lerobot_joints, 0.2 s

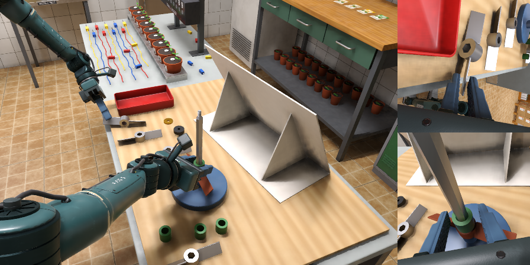R joints 81 -7 -123 66 7 -22 -77, 565 194 102, 59 64 -50, 74 -68 0, 44. L joints 42 96 -101 84 2 49 -67, 279 495 42, 45 -60 -66, 8 -71 70, 13. Torso joints 506. Camera 525 -356 656, 5 77 -63, 100 -6 0
{"right_j1.pos": 81.5, "right_j2.pos": -6.6, "right_j3.pos": -122.7, "right_j4.pos": 65.7, "right_j5.pos": 6.6, "right_j6.pos": -22.2, "right_j7.pos": -77.5, "right_grip.pos": 40, "left_j1.pos": 42.4, "left_j2.pos": 96.1, "left_j3.pos": -101.4, "left_j4.pos": 84.1, "left_j5.pos": 2.5, "left_j6.pos": 49.2, "left_j7.pos": -67.3, "left_grip.pos": 12, "t1.pos": 506.0}

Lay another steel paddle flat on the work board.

{"right_j1.pos": 81.5, "right_j2.pos": -6.6, "right_j3.pos": -122.7, "right_j4.pos": 65.7, "right_j5.pos": 6.6, "right_j6.pos": -22.2, "right_j7.pos": -77.5, "right_grip.pos": 40, "left_j1.pos": 42.5, "left_j2.pos": 96.2, "left_j3.pos": -101.2, "left_j4.pos": 84.4, "left_j5.pos": 2.2, "left_j6.pos": 49.0, "left_j7.pos": -66.9, "left_grip.pos": 8, "t1.pos": 506.0}
